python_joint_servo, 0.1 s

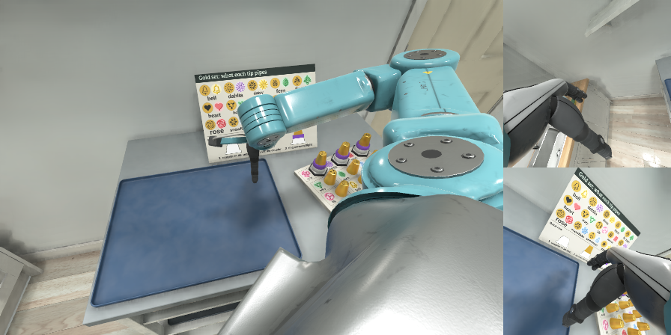R joints 70 84 -79 140 45 -100 115, 350 -404 994, 0 0 -100, 51 -86 0, 96, tips 15 -12 123, 21 106 124, 4 107 126. L joints 123 26 -53 65 66 -116 31, 521 226 1426, 0 0 -100, -100 0 0, 96, tips 15 12 123, 21 -106 124, 4 -106 125. Torso joints 348. Base. Head -52 46. Camera 104 -63 1405, 43 -55 -72, -79 -62 0
right.servo_j([1.229, 1.464, -1.376, 2.451, 0.777, -1.749, 2.016])
right.gripper.move(0.096)
right.move_thumb(0.015, -0.012, 0.123)
right.move_index(0.021, 0.106, 0.124)
right.move_middle(0.004, 0.107, 0.126)
left.servo_j([2.150, 0.446, -0.919, 1.130, 1.158, -2.017, 0.539])
left.gripper.move(0.096)
left.move_thumb(0.015, 0.012, 0.123)
left.move_index(0.021, -0.106, 0.124)
left.move_middle(0.004, -0.106, 0.125)
torso.move(0.348)
base.move(0.000, 0.000, 0.000)
head.move(-0.907, 0.803)

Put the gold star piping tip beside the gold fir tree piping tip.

right.servo_j([1.245, 1.355, -1.360, 2.432, 0.763, -1.765, 1.942])
right.move_thumb(0.015, -0.013, 0.123)
